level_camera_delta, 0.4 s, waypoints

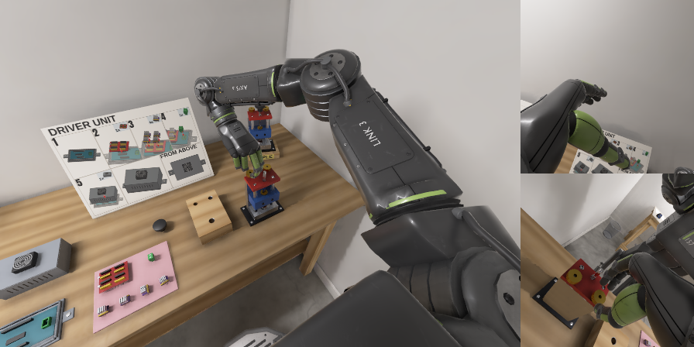R -29 391 407, 7 99 -10, 64 -12 -76, 29, tips 15 25 124, 24 69 126, 6 69 125, -10 40 66, -22 40 59. L -348 -25 155, 25 41 88, 84 37 -41, 96, tips 15 12 123, 21 -106 124, 4 -106 125, -13 -107 122, -28 -104 102. Base. Head -29 45. Camera 583, 0 71 70, 100 0 0

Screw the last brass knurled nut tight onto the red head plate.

R500500500501392499501t500499501i500500500m500500500r500500500l501499501 L500500498500500500500 B500500500 E498500
